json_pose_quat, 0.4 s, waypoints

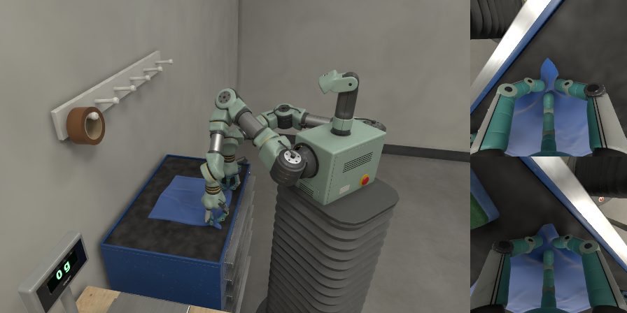R 425 205 14, 0 0 -100, -84 54 0, 18, tips 0 -19 144, 14 8 143, -14 8 143. L 265 376 14, 0 -1 -100, -50 87 0, 18, tips 0 20 144, 14 -8 143, -13 -7 142. Camera -624 886 918, 71 -49 -51, -56 -83 1
{"right": {"position": [0.425, 0.205, 0.014], "rotation": [0.000, 0.482, -0.876, 0.000], "gripper": 0.018, "thumb": [0.000, -0.019, 0.144], "index": [0.014, 0.008, 0.143], "middle": [-0.014, 0.008, 0.143]}, "left": {"position": [0.265, 0.376, 0.014], "rotation": [0.002, 0.260, -0.966, 0.002], "gripper": 0.018, "thumb": [0.000, 0.020, 0.144], "index": [0.014, -0.008, 0.143], "middle": [-0.013, -0.007, 0.142]}}

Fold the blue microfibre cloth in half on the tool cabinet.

{"right": {"rotation": [0.001, 0.482, -0.876, 0.000], "gripper": 0.045, "thumb": [0.000, -0.031, 0.147], "index": [0.028, 0.016, 0.147], "middle": [-0.027, 0.016, 0.147]}, "left": {"position": [0.266, 0.376, 0.014], "gripper": 0.045, "thumb": [0.000, 0.031, 0.147], "index": [0.027, -0.016, 0.148], "middle": [-0.027, -0.016, 0.148]}}
